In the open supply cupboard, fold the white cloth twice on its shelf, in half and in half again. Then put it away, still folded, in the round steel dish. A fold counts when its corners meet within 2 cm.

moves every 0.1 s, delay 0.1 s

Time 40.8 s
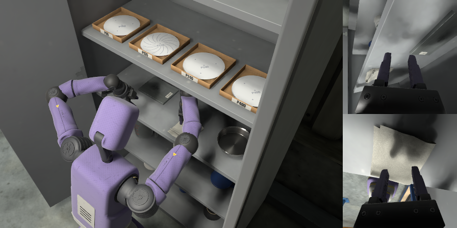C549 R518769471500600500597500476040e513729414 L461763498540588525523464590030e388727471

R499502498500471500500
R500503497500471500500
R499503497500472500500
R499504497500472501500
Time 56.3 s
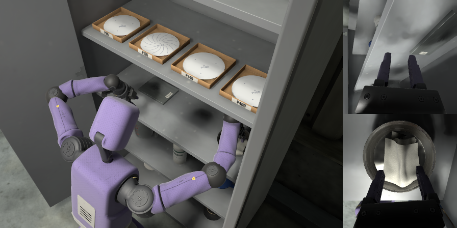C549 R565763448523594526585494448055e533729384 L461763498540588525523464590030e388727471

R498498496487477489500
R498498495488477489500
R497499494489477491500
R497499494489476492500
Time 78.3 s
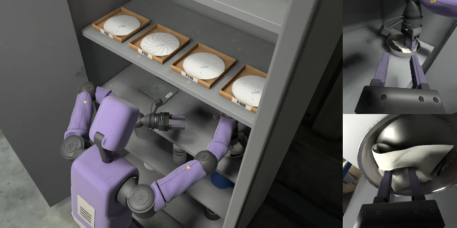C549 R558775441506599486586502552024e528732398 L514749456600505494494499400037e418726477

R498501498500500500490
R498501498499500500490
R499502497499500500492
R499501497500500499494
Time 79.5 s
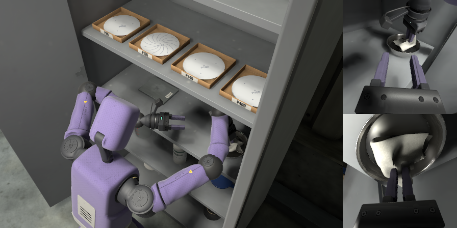C549 R560765443533594496580475555008e531727390 L514749456600505494494499400037e418726477

hold
hold
R501493500500499495500
R504487502500498490500
R505484503500498489500
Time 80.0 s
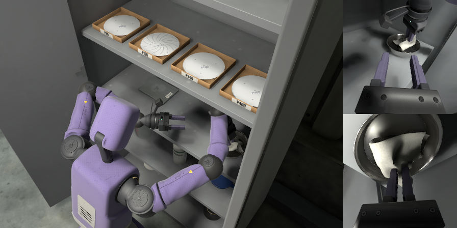C549 R561764443536593496578472555008e531726390 L514749456600505494494499400037e418726477

R505484504500497489500
R505484504500497489500e494491505
R504486503500497489500e495492506
R502491501
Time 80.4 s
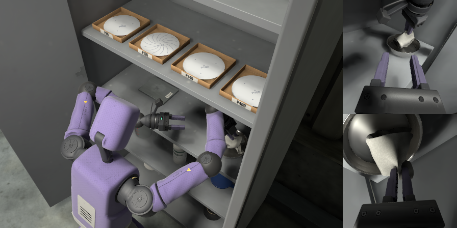C549 R563758445551586498570459558007e529722390 L514749456600505494494499400037e418726477

hold
R499499499500500499500
hold
hold
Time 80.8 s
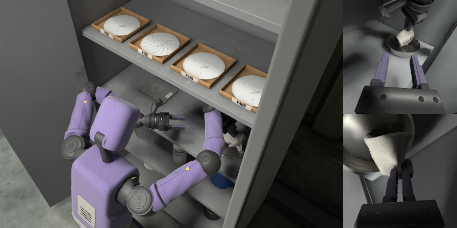C549 R564755446557582499567455560007e528721390 L514749456600505494494499400037e418726477

R498500498500500501500
R497505497500501504500
R495509496500502507500
R495511495501502508500
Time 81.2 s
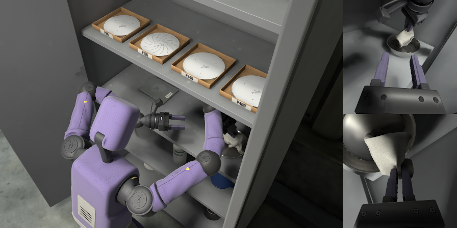C549 R564756445555584498568457559007e529722390 L514749456600505494494499400037e418726477

R495511495501502508500
R494511495500502509500
R494511496500502509500
R495511496500502508500
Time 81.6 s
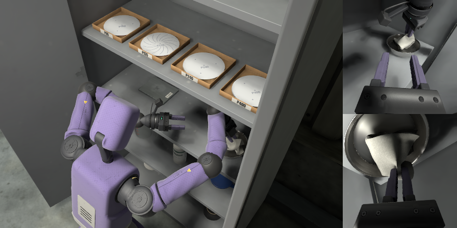C549 R562762444543590497575466557007e530724390 L514749456600505494494499400037e418726477

R495510495500502507500
R496505496500501505500
hold
R498500499
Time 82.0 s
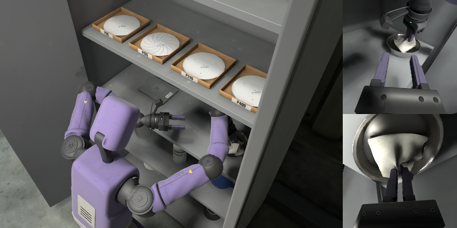C549 R561766442533594496580474555008e531726389 L514749456600505494494499400037e418726477

hold
hold
hold
R497504498498501505500
R496509497496503511500
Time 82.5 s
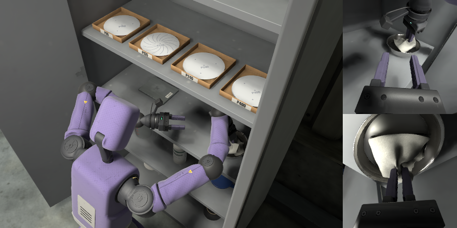C549 R561766443533594496580474555008e531726389 L514749456600505494494499400037e418726477

R497511497496503512500
R497511497496502511500
R497510498496502509500
R498510498497501507500
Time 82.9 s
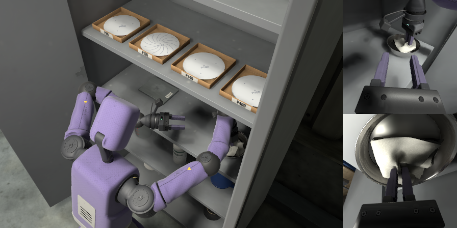C549 R560771442516598489585492553008e529729395 L514749456600505495495499400037e418726477

R498509498498501506500
R498507497498501504500
R497505497499500502500
hold
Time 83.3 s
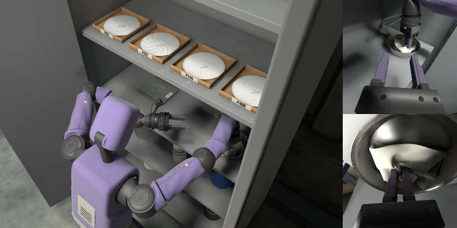C549 R560775442506599485586502551008e526732401 L514749456600505495495499400037e418726477

R498501497
hold
hold
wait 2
Re499510505
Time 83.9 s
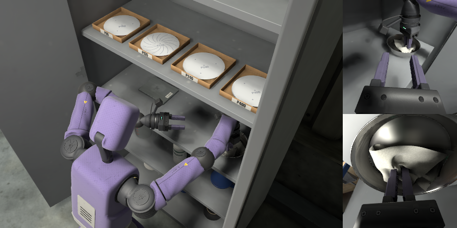C549 R560775442506599485586503552008e526733402 L514749456600505494494499400037e418726477

hold
Re498510504
hold
R498501497500500500526e497508507
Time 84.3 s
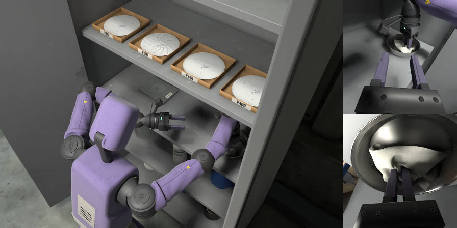C549 R560775442505599485586503552008e526736402 L514749456600505494494500400037e418726477

R499501498e495506508
R501501499501501500500e493502508
R502501499502501501500e491498510
R502501499502500501500e489497511
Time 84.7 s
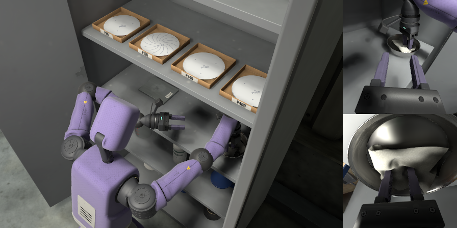C549 R561775442504599486586503551032e525737404 L514749456600505494494499400037e418726477

R502501499502500500500e488496512
R501500498502500500500e489496511
Re493499507
R498501496
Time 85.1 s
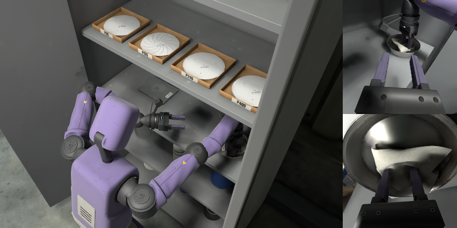C549 R562775443503599489586503551033e521735408 L514749456600505494494499400037e418726477

hold
hold
R496494497501500498500e510501491
R494488497501500496500e518500481
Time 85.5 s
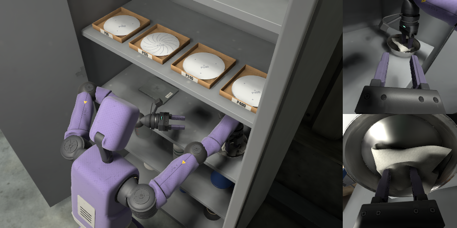C549 R562775443503599489586503551033e521735409 L514749456600505494494499400037e418726477

R492486495501499494500
R489487494500499493500
R487487494500499493500
R487490494500499494500
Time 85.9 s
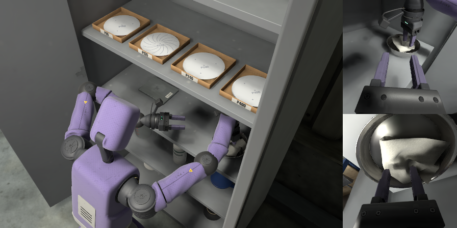C549 R559769442513599490585495552034e528734398 L514749456600505494494499400037e418726477

R491495495501500496500
R496498497
hold
hold
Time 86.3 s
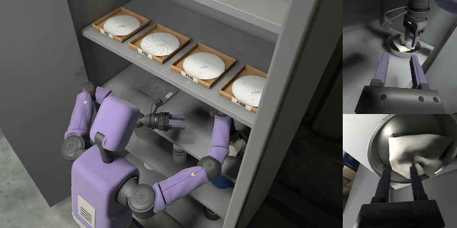C549 R557767441517598490584490553034e531734393 L514749456600505494494499400037e418726477

hold
hold
hold
R498499498
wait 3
R494500502502504501491
R491501505504507502500
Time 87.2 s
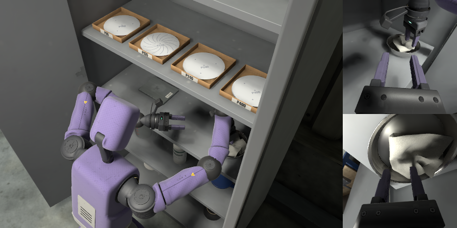C549 R557767441517598490584490553034e531734393 L514749456600505494494499400037e418726477

R490502506505508501500
R490503505506508501500
R494505502504506501500
R497508500
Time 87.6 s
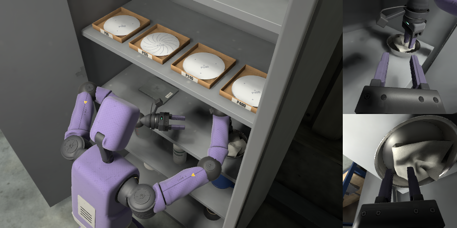C549 R553768444515599496590489542025e531735393 L514749456600505494494499400037e418726477

R498509499
R498509498
R499509498
R499509499
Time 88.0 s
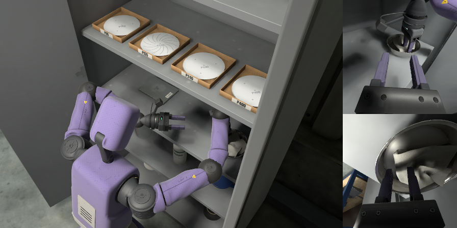C549 R553772444514599496591489540025e532737392 L514749456600505494494499400037e418726477

R502506500
R504502501
R502500500
hold
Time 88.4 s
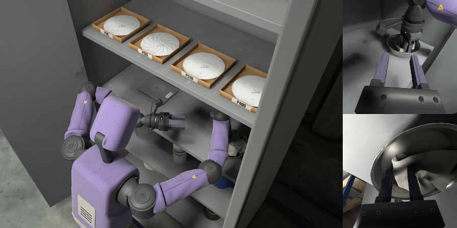C549 R554775445514599496591489539025e532739393 L514749456600505494495499400037e418726477

R499499499
hold
hold
R499501499501499496500
R499502499503499493500
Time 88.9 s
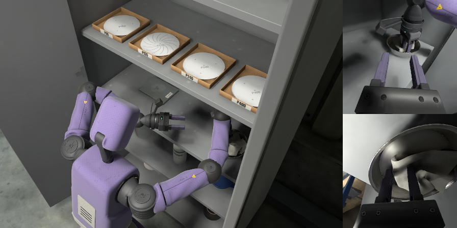C549 R555775445515599497591488540025e531739393 L514749456600505494494499400037e418726477

hold
hold
hold
R499502499500500500490
R499502499500500500490
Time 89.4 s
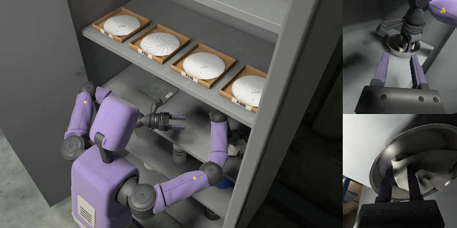C549 R555775445520598499590482540024e532739391 L514749456600505494494499400037e418726477

R499502499500500500490
R499501499500500499493
R499501499500500499493
hold
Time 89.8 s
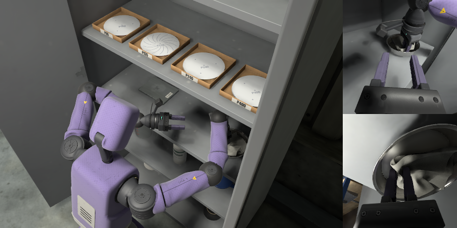C549 R555776445520598499590482540007e532739391 L514749456600505494494499400037e418726477

hold
R499500499
R500493499500500498500
R502486500500500496500
R502483500501500494495
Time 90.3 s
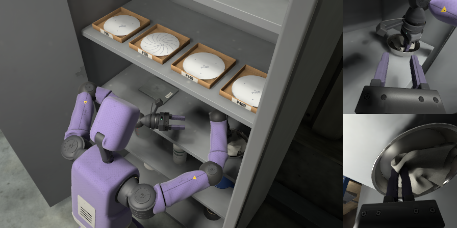C549 R555774445523597499589480540005e532739391 L515749456600505494494499400037e418726477

R503483501503500492500
R504484501504502490500 L499499499
R505485501505503489500
R503491501503502493500
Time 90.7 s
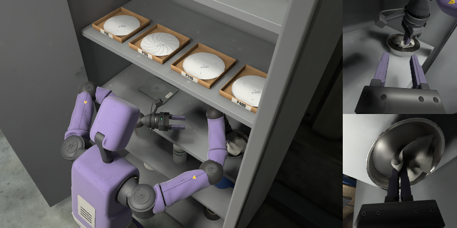C549 R557767446535594503586466537003e532736390 L514749456600505494494499400037e418726477

R500497500
R499499499500500499500
hold
hold
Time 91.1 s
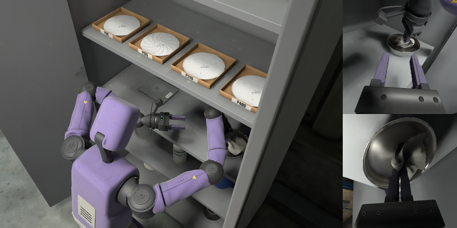C549 R558765446540592504585462536003e532735390 L515749456600505494494499400037e418726477

R502493501502501495500
R505485503504502490500
R506482503504502488500
R506483503504502487500
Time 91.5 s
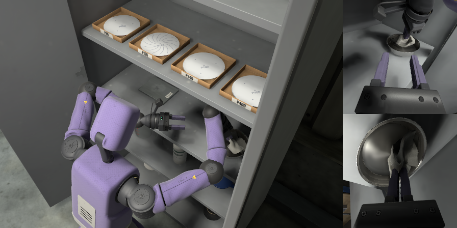C549 R560761447548587506582453533003e532734390 L515749456600505494494499400037e418726477

R506482502505502486500
R505482501505502486500
R505482501504502486500
R504482501504502485500
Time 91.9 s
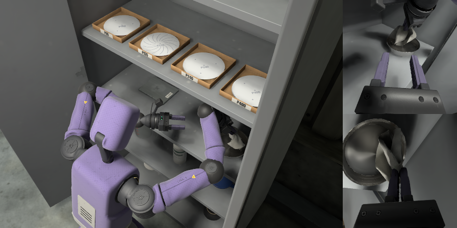C549 R563754448565575510571435526003e532731389 L514749456600505494494499400037e418726477

R504482500505502485500
R504482499505502486500
R504483498505502486500
R503485498505502486500
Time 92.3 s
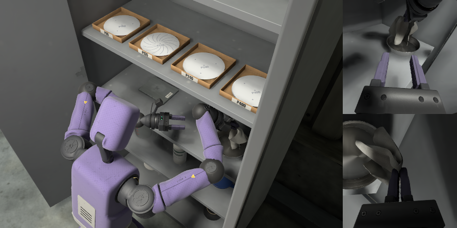C549 R565746449581558512555419519003e532730388 L514749456600505494494499400037e418726477

R501490498503501491500
hold
hold
hold
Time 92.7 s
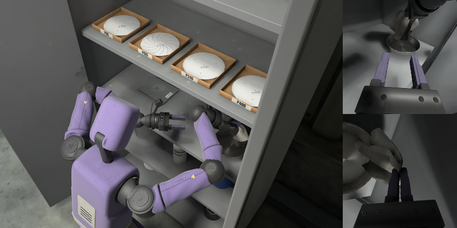C549 R566743448586549513547413516003e532729387 L514749456600505494494499400037e418726477

hold
hold
R500500500
hold
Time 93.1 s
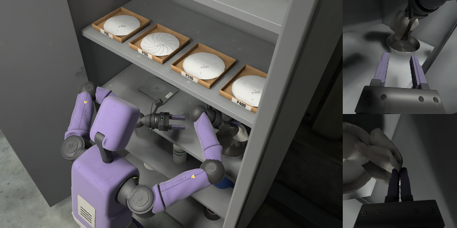C549 R566743448586549513547413516003e532729387 L514749456600505494494499400037e418726477

hold
hold
hold
hold
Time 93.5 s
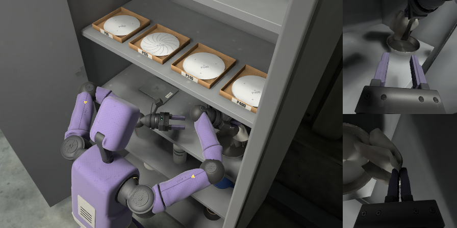C549 R566743449586549513547413516003e532729387 L514749456600505494494499400037e418726477

hold
hold
hold
hold
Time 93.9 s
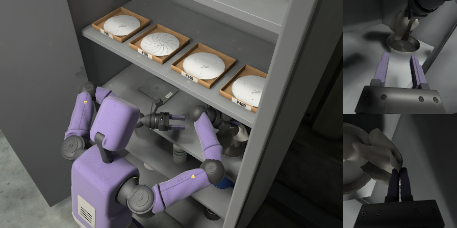C549 R566743449586549513547413516003e532729387 L514749456600505494494499400037e418726477

hold
hold
hold
hold
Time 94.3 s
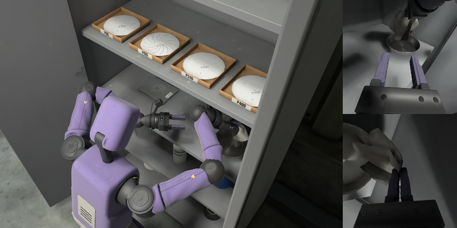C549 R566743449586549513547413516003e532729387 L514749456600505494494499400037e418726477

hold
hold
hold
L499499500500499501500
R498498499500500499500 L500502506500489506500
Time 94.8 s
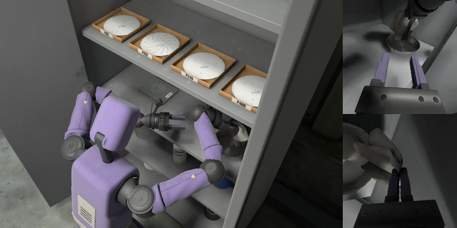C549 R566743449586549513547413516003e532729387 L514749456600505495495499400037e418726477

R497496499 L500506512499478512500
R498496498501500498500 L499508516498473515500
R498497499501499498500 L498508518497471516500e527469477
R497497500500499498500 L496508518496471515500e525478480
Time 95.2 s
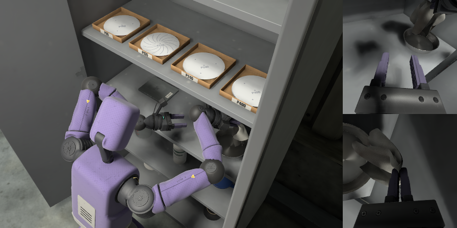C549 R566742449587547513545412515003e532729387 L515752462594523525526499404037e425714471

R497496500 L493507516494472514500e523486483
R497496499500500498500 L490507514491472514500e520492486
R497496499501500498500 L487507513490472514500e518494487
R497497500501499498500e498496502 L484507512488473513500e515495488
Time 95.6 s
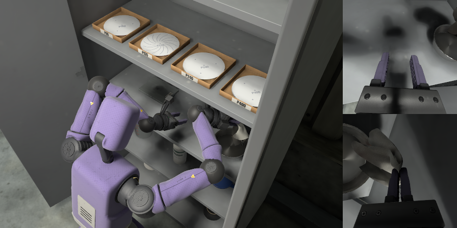C549 R565741449588545514543411515003e532728387 L512756470569545557564500423037e434707463

R497497500e498495502 L482507512486473511500
R497496499500500498500e499499502 L480507513484474508500
R497496500500500498500e499500502 L478507514483474506500
R496497500500500498500 L476507515482475503500
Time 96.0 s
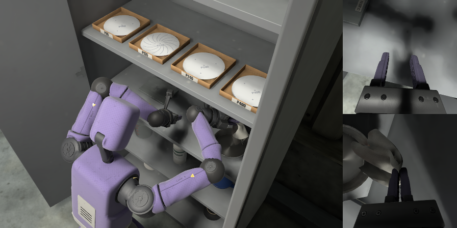C549 R564739449589542515540410515003e532727387 L504759476535567565589497454037e438705460

R497496500501500498500 L474507515480476499500
R497496500501499498500 L470506516480476496500
R497496499500499498500 L467505516481477493500
R497496499500500498500 L463505516482478488500
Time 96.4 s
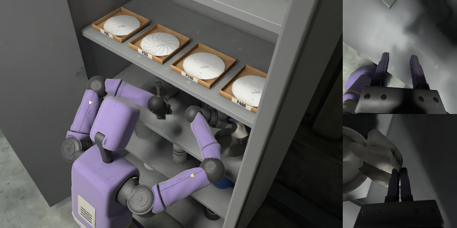C549 R564738449590540516538409515003e532726387 L493762483515585551599487492037e432708465

R495496500501499498500e497495503 L462505515484479486500e458510514
R485494505501496496500e496492504 L472502512489485491500
R475491510501494494500e493489508 L484500509493491496500
R471494513501492495500e492488509 L489499507495493497500
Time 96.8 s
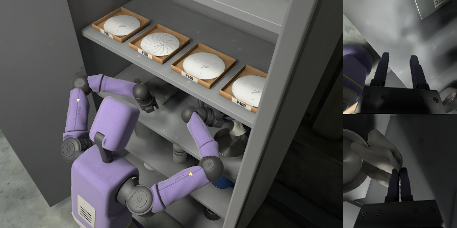C549 R559736451592535520532407515003e531724387 L479764489518592536594473522037e416712471

R470497513501490498500 L490499507495494497500
R470498513501488500500 L490498507495495498500
R470499514501488501500 L490498507495495498500
R470500514502487502500 L490498507495494497500
